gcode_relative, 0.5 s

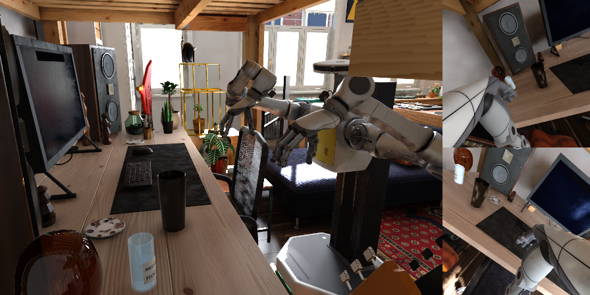R 553 99 195, 0 0 -100, 100 0 0, 104, tips 9 -10 133, 25 112 135, 7 113 135, -11 113 131. L 533 517 218, 18 -17 -97, -96 -23 -14, 90, tips 10 0 134, 24 -108 135, 6 -103 135, -11 -104 131. Camera 901 1210 456, -23 -94 -26, -97 24 0

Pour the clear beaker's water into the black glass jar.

T1 G91 G1 X0.0 Y-0.1 Z0.0
T2 G91 G1 X63.4 Y27.7 Z-26.9 A-11.2 B-8.0 C13.4 S89.5
T2 M100 (thumb) 0.0 0.9 0.1
T2 M100 (index) -0.1 3.2 0.2
